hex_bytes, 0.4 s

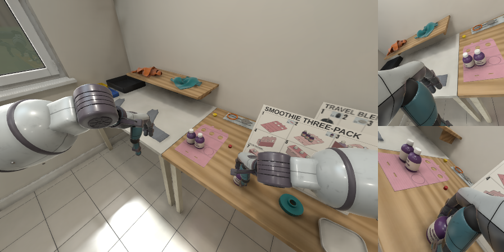R 227 541 338, 1 100 0, 15 0 99, 45, tips 22 24 153, 30 90 155, 6 90 154. L -182 387 397, 0 100 0, -15 0 -99, 84, tips 21 -6 154, 30 -110 154, 6 -110 154. Base. Head 9 38. Camera 583, 0 61 79, 100 0 0

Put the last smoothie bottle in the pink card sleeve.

8988D94D5801802883BF08038167F78017F17FB7FF7D57FD8008008008008008004A2800800800800800800800800800800800800800800
